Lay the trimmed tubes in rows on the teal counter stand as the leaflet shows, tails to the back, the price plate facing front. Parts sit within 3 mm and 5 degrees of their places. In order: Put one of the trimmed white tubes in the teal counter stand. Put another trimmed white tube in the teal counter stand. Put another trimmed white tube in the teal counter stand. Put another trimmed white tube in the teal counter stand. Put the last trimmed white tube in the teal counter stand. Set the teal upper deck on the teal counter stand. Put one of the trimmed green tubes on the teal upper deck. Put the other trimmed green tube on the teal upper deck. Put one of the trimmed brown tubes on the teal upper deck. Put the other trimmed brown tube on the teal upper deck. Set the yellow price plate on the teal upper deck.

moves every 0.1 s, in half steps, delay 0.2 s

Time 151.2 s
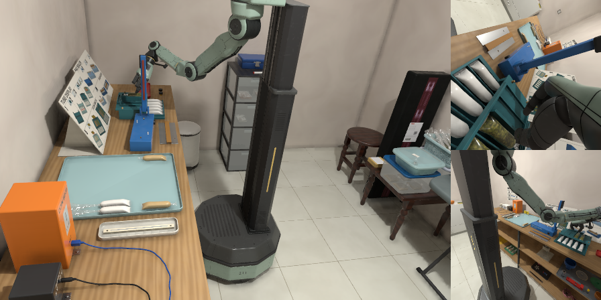C530 R389672711448586496508500400016t520531648i520582650m508552589r487548579e475635685

R565508456500506513500
R570508453499506514500
R575510440499504514500
R581512428500504510500
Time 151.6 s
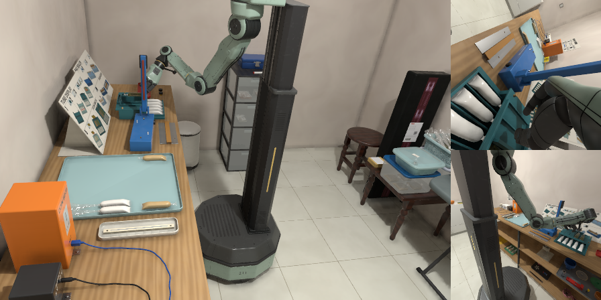C530 R402673702440580500503502400017t520531648i520582650m508552589r487548579e491649673

R578510415499502506500
R571506400500500503500
R557502390502498496500
R545500388501496489500
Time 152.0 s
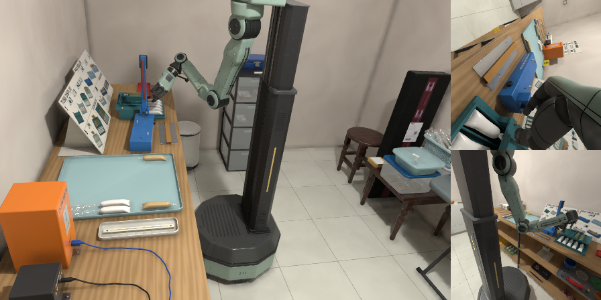C530 R419675685435576502500502400017t520531648i520582650m508552589r487548579e509658655

R532500385500494484500
R524500382502494483500
R520500380502494483500
R518502384501496486500
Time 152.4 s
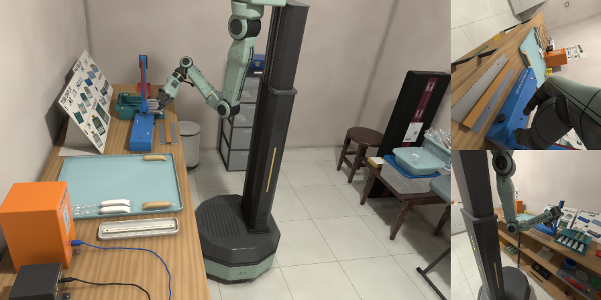C530 R429675657443582503503505400017t520531648i520582650m508552589r487548579e520661642

R515502389500496487500
R513500393500496487500
R511500397500496487500
R512504399500494487500
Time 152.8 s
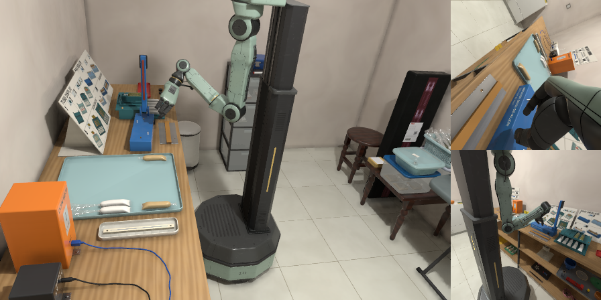C530 R433675635451587503505507400017t520531648i520582650m508552589r487548579e526661638

R514506400501494489500
R511506400501496489500
R507508398501496489500
R501512395500494487500
